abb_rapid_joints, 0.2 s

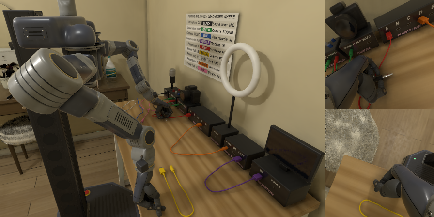R joints 97 94 -141 113 -133 51 51, 252 -495 25, 61 -35 -71, -77 -3 -64, 0, tips 30 55 118, 19 39 120, 6 45 63, -10 43 56, -22 42 51. L joints 37 78 -133 102 -165 50 -55, 455 112 -3, 1 -24 -97, -98 -18 3, 7, tips 18 -31 106, 18 -63 108, 6 -43 74, -10 -40 66, -21 -39 60. Torso joints 583. Base. Camera 131 -900 567, 27 87 -43, 96 -29 0
T_ROB_R: MoveAbsJ [97.1,93.6,-140.7,113.2,-133.1,50.6,50.6], vmax, fine, tool0;
T_ROB_R: g_MoveTo 0.0;
T_ROB_R: Set_thumb [30.0,55.3,118.1];
T_ROB_R: Set_index [18.9,38.6,120.3];
T_ROB_R: Set_middle [6.4,44.9,62.9];
T_ROB_R: Set_ring [-10.1,42.9,56.1];
T_ROB_R: Set_little [-21.8,41.6,50.7];
T_ROB_L: MoveAbsJ [37.3,77.7,-133.0,102.4,-164.7,50.1,-54.6], vmax, fine, tool0;
T_ROB_L: g_MoveTo 7.3;
T_ROB_L: Set_thumb [17.6,-30.9,106.3];
T_ROB_L: Set_index [18.2,-62.9,107.6];
T_ROB_L: Set_middle [5.9,-43.4,74.3];
T_ROB_L: Set_ring [-9.9,-40.3,66.5];
T_ROB_L: Set_little [-20.8,-39.4,59.5];
Set_torso [582.7];
Set_base [0.0,0.0,0.0];

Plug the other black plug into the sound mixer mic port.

T_ROB_R: MoveAbsJ [97.1,93.6,-140.7,113.2,-133.1,50.7,50.6], vmax, fine, tool0;
T_ROB_R: Set_thumb [21.6,77.1,104.8];
T_ROB_R: Set_index [24.5,14.5,102.5];
T_ROB_R: Set_middle [6.3,44.7,63.1];
T_ROB_R: Set_ring [-10.7,43.0,55.4];
T_ROB_R: Set_little [-21.1,41.8,51.3];
T_ROB_L: MoveAbsJ [37.3,79.0,-133.2,101.9,-161.8,48.1,-55.8], vmax, fine, tool0;
T_ROB_L: g_MoveTo 7.0;
T_ROB_L: Set_thumb [17.6,-30.4,106.2];
T_ROB_L: Set_index [17.7,-61.9,107.7];
T_ROB_L: Set_middle [5.9,-43.1,74.5];
T_ROB_L: Set_ring [-9.9,-40.3,66.6];
T_ROB_L: Set_little [-20.6,-39.4,59.6];
